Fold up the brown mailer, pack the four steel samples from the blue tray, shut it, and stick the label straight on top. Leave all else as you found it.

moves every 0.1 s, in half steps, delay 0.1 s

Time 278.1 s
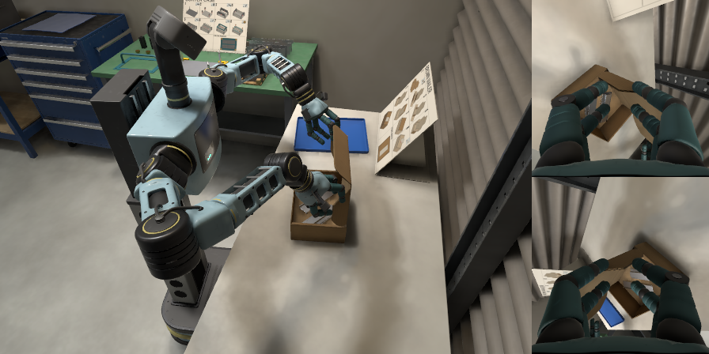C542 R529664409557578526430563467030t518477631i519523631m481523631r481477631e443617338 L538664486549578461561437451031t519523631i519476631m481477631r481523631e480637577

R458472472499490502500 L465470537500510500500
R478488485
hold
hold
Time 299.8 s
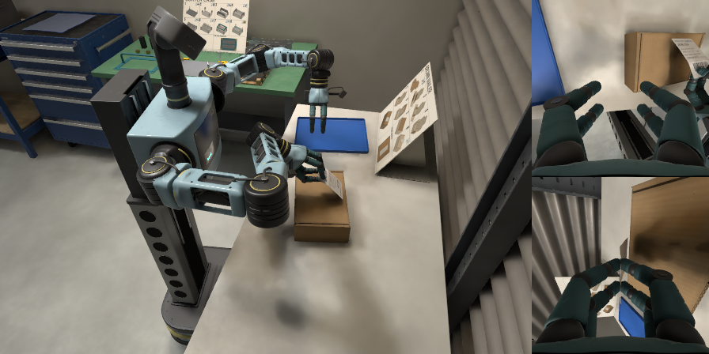C542 R529676448579562495439579504000t518495630i519505630m481504630r481495630e490628376 L533671502496593463489463408050t519534632i519467631m481467631r481533631e483639575

hold
hold
R496510499 L503506471504500499500t500496500i500503500m500504500r500496500
R492520499 L510514442511500499500t500495500i500505500m500505500r500495500
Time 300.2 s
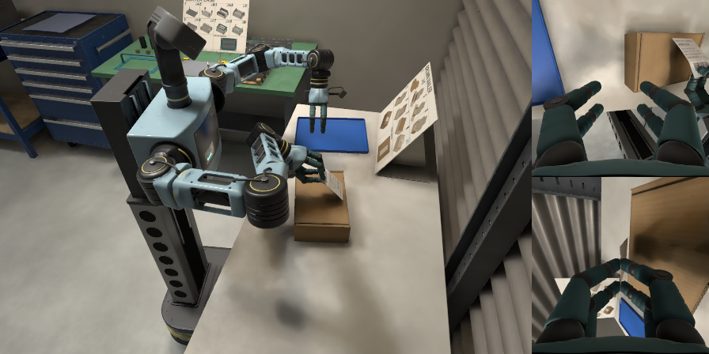C542 R529677447579562494439579504000t518495630i519505630m481504630r481495630e490628375 L533671502496593463489463408050t519533632i519467631m481467631r481533631e483639575

R485528500 L517524405518498497500t500495500m500505500r500495500
R482530498 L523530381524496497500t500495500i500505500m500504500r500495500
R477530499 L523534367526496496500t500495499i500505499m500506499r500494499
R473530500e505508512 L523536360528496496500t500489497i500515497m500515496r500484496
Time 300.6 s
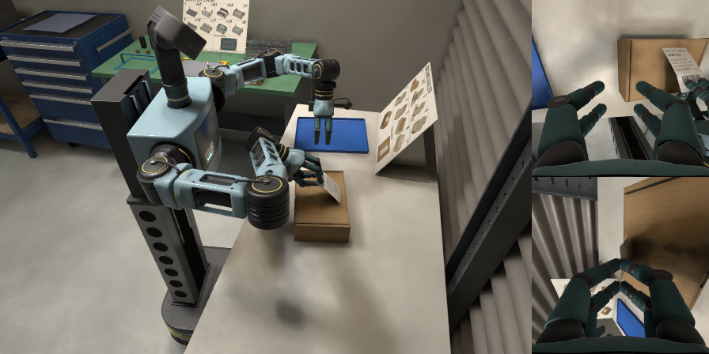C542 R528681447579562494439579504000t518495630i519505630m481504630r481495630e491630376 L536675488496596472490472404039t519527632i519472631m481472631r481527631e494640566

R472530502500502500500e507508513 L521538360529496494500t500500499i500501500m500501500r500499500
R472530502 L519540359529496494500
R475532500e505506516 L510546363527498494500t500505501
R479534502e506496514 L499552370523498495500t500502501
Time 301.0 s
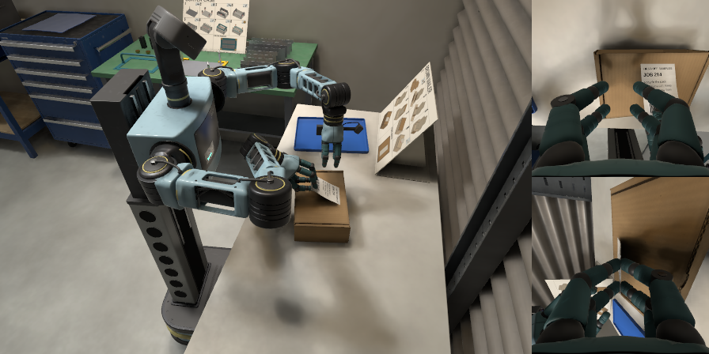C542 R523687448579561493439579505000t518495630i519505630m481504630r481495630e492633379 L540682463498600490492490401034t519526630i519475631m481476631r481524631e510640537

R481532500r500535472e505492516 L489552389518498495500r500502500
R485528502 L485548414512498495500
R489520501 L487544448508500496500
L491542474
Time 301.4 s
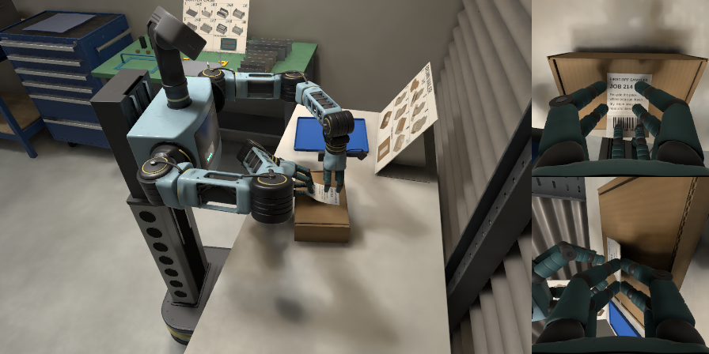C542 R521692448579561493439579505000t518495630i519505630m481504630r481495630e493632382 L539691448499600500492500400036t519526631i519474631m481475631r481526631e513642520

L496536492
R497500501 L498530499
L499524502
L497520501
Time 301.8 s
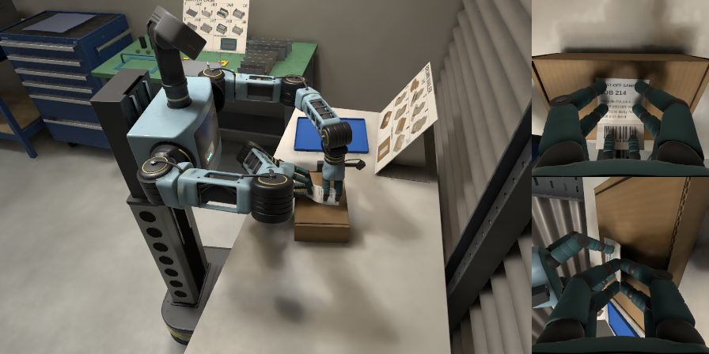C542 R520692448578562493438579505000t518495630i519505630m481505630r481495630e493632382 L539695447500600500492500400036t519526631i519474631m481475631r481526631e512644519

L497520501
hold
Lm500499501
Lm500498502
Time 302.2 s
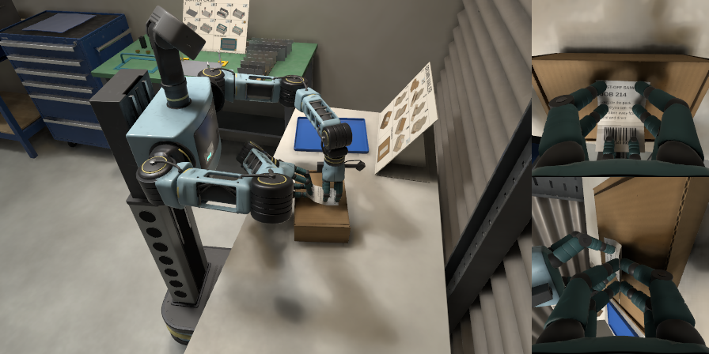C542 R520693448578562493438579505000t518495630i519505630m481505630r481495630e493633382 L539696447499600500492500400036t519526631i519474631m481475630r481526631e512644518

hold
hold
Rt500513493i500484491m500483490r500520488 Lr500501501
Rt500501500i500500501m500500501r500500499
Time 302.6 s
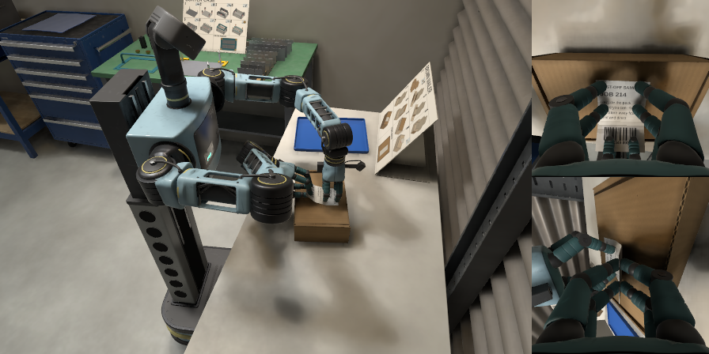C542 R520693448578562493438579505000t518495630i519505630m481505630r481494630e493633382 L539696447499600500492500400036t519526631i519474631m481475630r481526631e512644518

Rt500498500i500502500m500502500r500498500 Lm500497502
Rt500496500i500504500m500504500r500496500
R498496499t500491500i500508499m500508499r500492500 Lm500497502
Rt500491500i500508499m500509499r500491500
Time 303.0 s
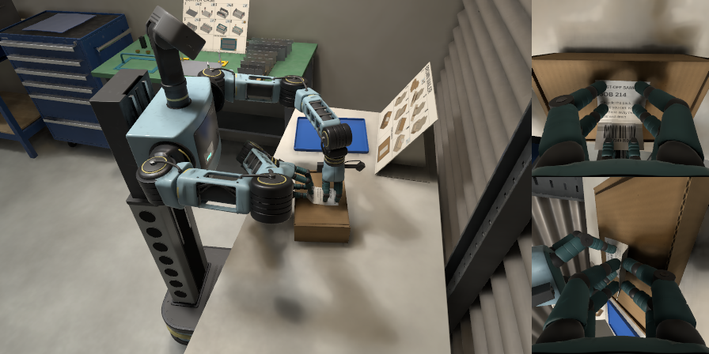C542 R520692448579562494439579505006t518491631i519513632m481510631r481490631e493633381 L538697447500600500492500400036t519526631i519474631m481475631r481525631e512644518

Ri500506498m500507500r500494500 Lm500497502r500502501
R496498499500500500500t500497500i500503498m500503500
Ri500501499
R496498499
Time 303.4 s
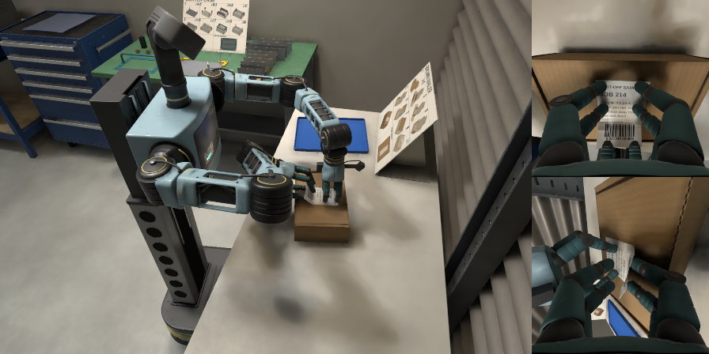C542 R521692448579561494439579505020t518484631i519520631m481516631r481484631e493632381 L538697447500600500492500400036t519526631i519474631m481475631r481526631e512644519

Ri500498499 Lm500496501
R498496499
Ri500497500m500499501
hold
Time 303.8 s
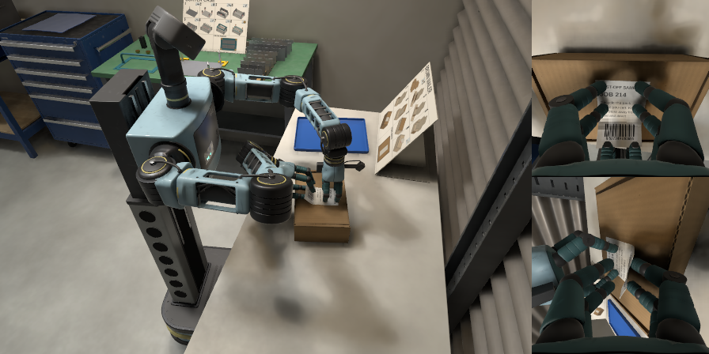C542 R521692448579561494439579505020t518484631i519520631m481516631r481484631e493632381 L538697447500600500492500400036t519526631i519474631m481475631r481526631e512644519

R494498500i500496499 Lm500496501
R487498500i500496499e501486509 Lr500502500
R480496502i500496499e503482511 Lm500495501
R479496502499500502500i500497500e502476513 Li500500501
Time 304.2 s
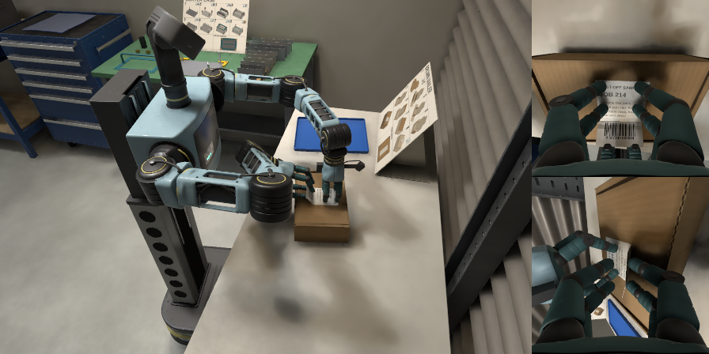C542 R519691448579561494439579505017t518484631i519517630m481516632r481484631e493631382 L538697447501600500492500400036t519526631i519474631m481474632r481527631e512645519

R474492502499500508500e499482508 Lr500501500
R468488501501500517500e496484492 Lr500500499
R466480494500498525500i500500501e489482474 Lt500501501r500499500
R472474476498494533500
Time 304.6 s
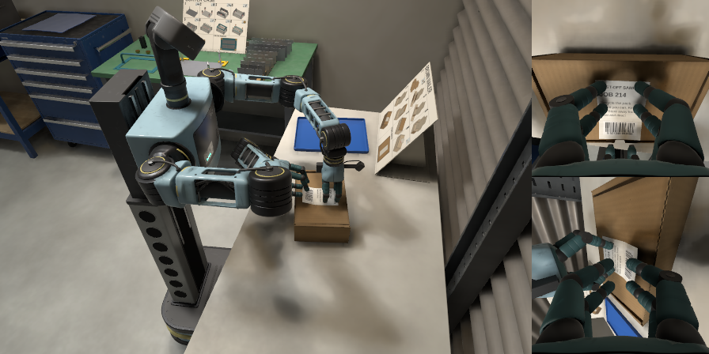C542 R515690448575565494435576505015t518484631i519516631m481516632r481484631e493628383 L538697447501600500492500400036t519526631i519474631m481473632r481527631e512645519

R482466452493488542500
R490458426488480551500e439478382 Lm500497500
R494454412487476555500
R495456415488476551500 Lm500498500
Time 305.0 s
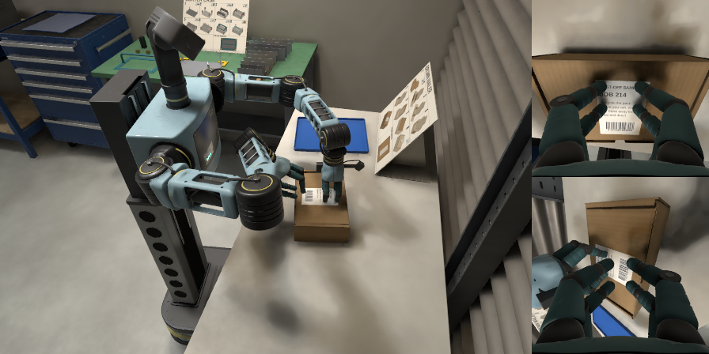C542 R511685440558581496419558497016t518484631i519516632m481515632r481484631e487624371 L538697447501600500492500400036t519526631i519474631m481472632r481526631e512645519

R498466434492482537500
R499480462
R501490484497496510500 Lm500501500
R501496496
